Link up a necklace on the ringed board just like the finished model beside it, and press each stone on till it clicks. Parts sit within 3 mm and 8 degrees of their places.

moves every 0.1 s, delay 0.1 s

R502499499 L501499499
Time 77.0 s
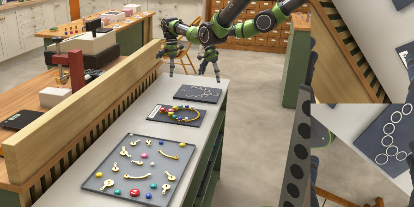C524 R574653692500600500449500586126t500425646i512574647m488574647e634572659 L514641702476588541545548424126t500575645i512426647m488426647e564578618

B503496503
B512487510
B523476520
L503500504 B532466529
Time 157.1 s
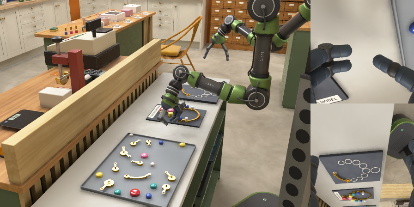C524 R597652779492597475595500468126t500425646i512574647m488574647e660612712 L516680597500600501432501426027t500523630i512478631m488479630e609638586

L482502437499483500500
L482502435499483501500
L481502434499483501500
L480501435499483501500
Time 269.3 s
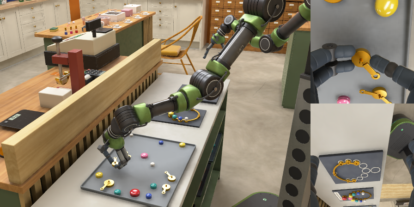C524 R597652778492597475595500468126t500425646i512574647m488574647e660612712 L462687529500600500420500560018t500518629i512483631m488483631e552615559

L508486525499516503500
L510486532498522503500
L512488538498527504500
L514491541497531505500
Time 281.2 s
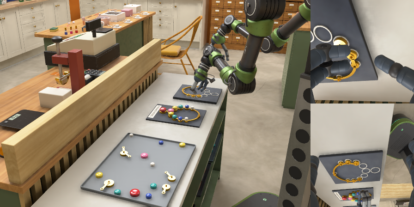C524 R597652779492597475595500468126t500425646i512574647m488574647e660612712 L558678691489596525434512425031t500525629i512476630m488476630e600635608

L481501439504497505500t500501500i500499500m500499500
L481500439502496505500
L481500439501496505500
L480500439499496505500
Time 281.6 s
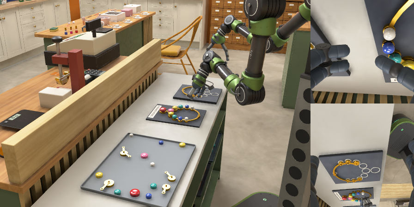C524 R597652779492597475595500468126t500425646i512574647m488574647e660612712 L551678670482594528437511423033t500526629i512476630m488476630e605638589

L480501439498496504500i500499500m500499500
L480500440497496504500
L480499439496496504500
L481499439495496503500
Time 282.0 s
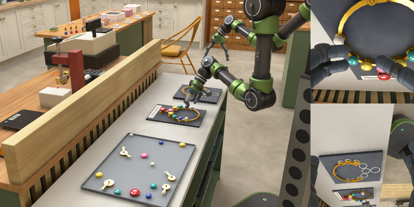C524 R597652779492597475595500468126t500425646i512574647m488574647e660612712 L543678646477594524440506420034t500526629i512475630m488475630e612637576

L482499438494496502500
L482499439493496502500
L481499439492496501500
L481499440492496500500
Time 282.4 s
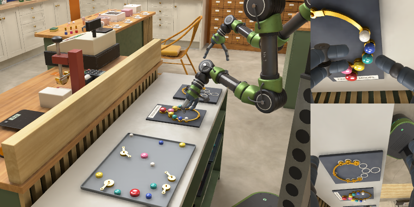C524 R597652778492597475595500468126t500425646i512574647m488574647e660612712 L537678627475595517443500418034t500526629i512475630m488475630e621635571

L482499441493495499500
L483498441494493499500
L483498440494491498500
L485499438495488497500
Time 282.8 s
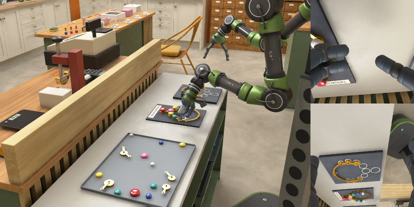C524 R597652779492597475595500468126t500425646i512574647m488574647e660612712 L531678607476597508449495414034t500526629i512475630m488475630e628634574

L486499437496485496500
L487500437497483495500
L487500437498482495500
L487501438498483495500
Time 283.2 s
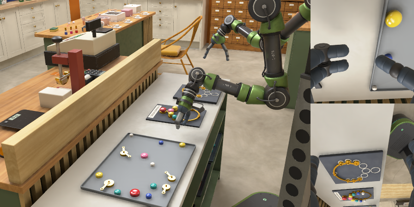C524 R597652779492597475595500468126t500425646i512574647m488574647e660612712 L527678585481598501466494406034t500526629i512475630m488475630e627635582

L487501438499483495500
L487500438499483496500
L488500438499483496500
L488501438500483496500
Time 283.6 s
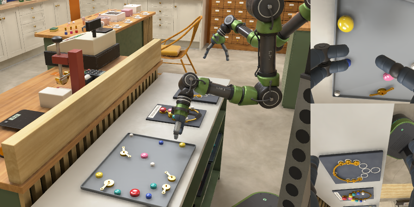C524 R597652779492597475595500468126t500425646i512574647m488574647e660612712 L522678561487599497487496401034t500526629i512475630m488475630e618637588

L488502437500483495500
L488502436501483496500
L489501436501483496500
L490500436501483497500
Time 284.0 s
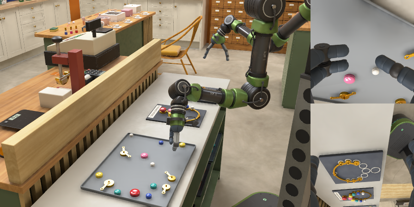C524 R597652778492597475595500468126t500425646i512574647m488574647e660612712 L519679542492600497504497400034t500526629i512475630m488475630e604638586

L490500437501482497500
L490499437501482497500
L489499437501483497500
L489499437501484498500
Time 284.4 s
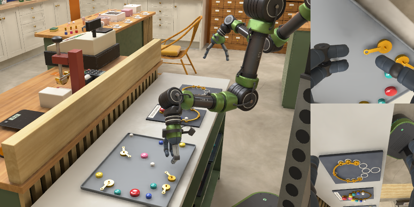C524 R597652778492597475595500468126t500425646i512574647m488574647e660612712 L515679520496600498525499403034t500526629i512475630m488475630e589636578

L490501441501485498500
L492509452501487498500
L495517465501490498500
L497522480
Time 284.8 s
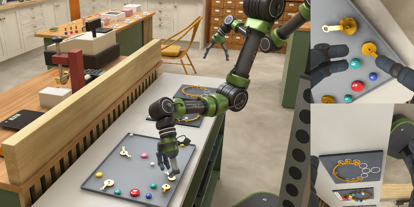C524 R597652778492597475595500468126t500425646i512574647m488574647e660612712 L512682502499600500540500408034t500526629i512475630m488475630e577631567

L499520491
L500514498500499500500
L500508500
hold
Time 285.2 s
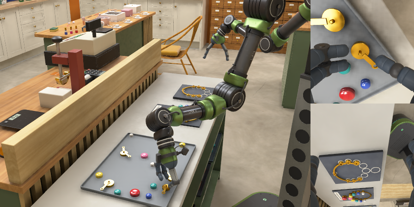C524 R597652778492597475595500468126t500425646i512574647m488574647e660612712 L511688500500600500543500409034t500526629i512475630m488475630e575630565

hold
hold
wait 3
L503499501
hold
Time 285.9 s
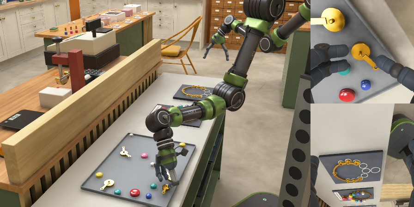C524 R597652778492597475595500468126t500425646i512574647m488574647e660612712 L511689500500600500542500409034t500526629i512475630m488475630e575630565

hold
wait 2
L500501500500501500500
L499503500
L499505500
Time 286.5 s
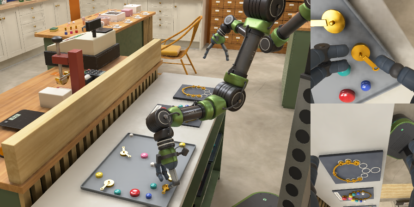C524 R597652778492597475595500468126t500425646i512574647m488574647e660612712 L512689501500600500542500409034t500526629i512475630m488475630e575630566

L500506500
L501507500
L501507500
L501506500
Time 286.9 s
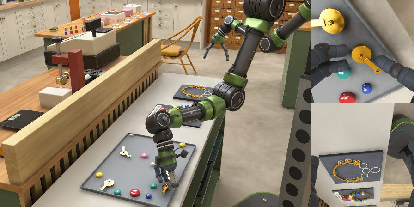C524 R597652778492597475595500468126t500425646i512574647m488574647e660612712 L511691501500600500542500409034t500526629i512475630m488475630e575630565

L501504500
L500503500
hold
L501501500
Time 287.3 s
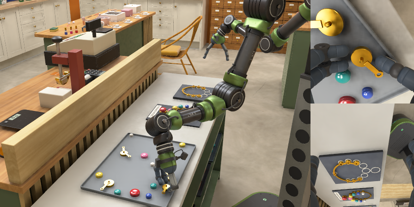C524 R597652778492597475595500468126t500425646i512574647m488574647e660612712 L511693501500600500542500409034t500526629i512475630m488475630e574630565

L501501499
hold
L501501499
L501501500t500501500
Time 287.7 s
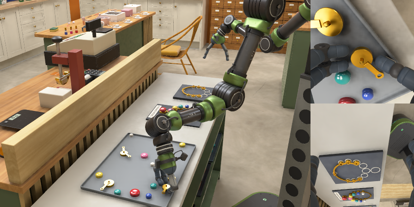C524 R597652778492597475595500468126t500425646i512574647m488574647e660612712 L511694500500600500542500409034t500526629i512475630m488475630e574630565

L501502500
hold
L501499500
hold
Lt500502501
hold
Lt500501501
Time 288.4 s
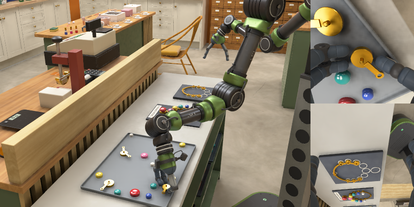C524 R597652778492597475595500468126t500425646i512574647m488574647e660612712 L511694500500600500542500409035t500527630i512475630m488475630e574630565

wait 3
L502501500t500496500i500504500m500504500
Lt500495500i500505500m500505500
L501500500t500495500
L501500500t500495500i500505500m500505500
Lt500495500i500505500m500505500
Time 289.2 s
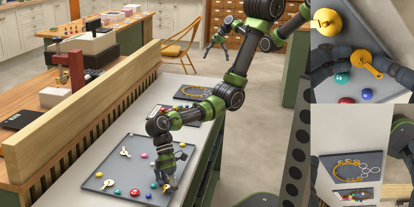C524 R597652778492597475595500468126t500425646i512574647m488574647e660612712 L511694500500600500542500409024t500521629i512480630m488480630e574630565

Lt500495500
Lt500499500i500501500m500500499
Lt500498498i500502499m500501499
Lt500497498m500502499
Lt500496498i500503498m500503499
L501500500
Li500503499
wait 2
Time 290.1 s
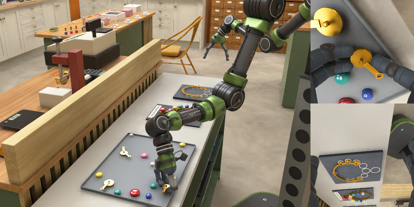C524 R597652778492597475595500468126t500425646i512574647m488574647e660612712 L511694500500600500542500409022t500520629i512481630m488481630e574630565

L501499500
L501497500
L501495500
L501492500
L501490500
L501489500
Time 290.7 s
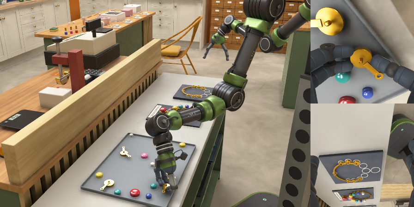C524 R597652778492597475595500468126t500425646i512574647m488574647e660612712 L511692501500600500542500409022t500520629i512481631m488481630e575630565

L501489500
L501490500
L501492500
L501493499
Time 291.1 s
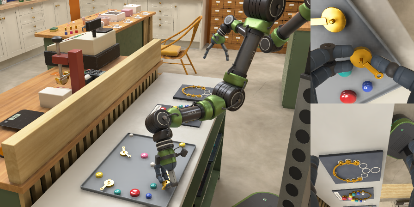C524 R597652778492597475595500468126t500425646i512574647m488574647e660612712 L511689501500600500542500409022t500520629i512481631m488481630e575630565

hold
hold
hold
L502499501
L502498502500501500500
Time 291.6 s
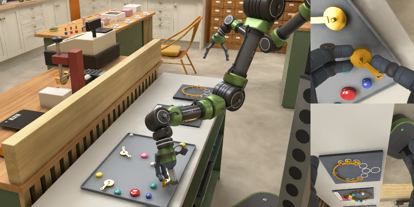C524 R597652778492597475595500468126t500425646i512574647m488574647e660612712 L511688500500600500542500409022t500520629i512481631m488481630e575630565

L503496507500502500500
L504493512500504500500
L507489520500506500500
L509485527501508500500
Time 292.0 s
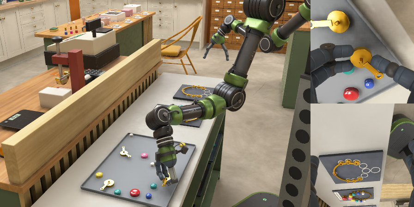C524 R597652778492597475595500468126t500425646i512574647m488574647e660612712 L512686504500600500538500408022t500520629i512481631m488481630e577631568

L512485536501511500500
L514487542501513500500
L516492547500515500500
L517496549500515501500
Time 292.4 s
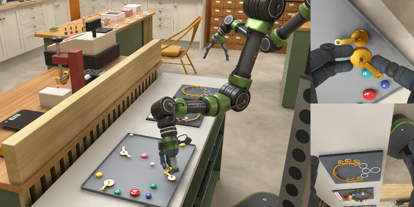C524 R597652778492597475595500468126t500425646i512574647m488574647e660612712 L515682516500600500526500404022t500520629i512481631m488481630e587635576

L517498551501515501500
L517499551501515500500
L516500551501516500500
L516501551501516500500
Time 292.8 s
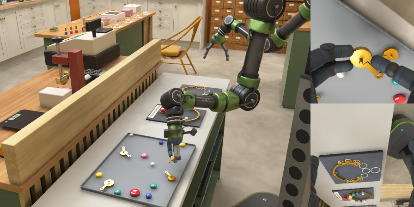C524 R597652778492597475595500468126t500425646i512574647m488574647e660612712 L521681533500600500508500400022t500520629i512481631m488481630e600638585

L516501552501516500500
L516500552501516500500
L516499551501516500500
L516499550501515500500t500497499i500504498
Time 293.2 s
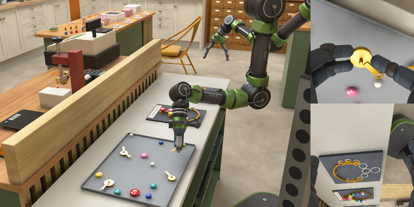C524 R597652778492597475595500468126t500425646i512574647m488574647e660612712 L526681554500600500486500401022t500520629i512481631m488481630e613638588

L516499551501515500500
L516500552501515500500
L516500552501516500500
L517501551502516500500
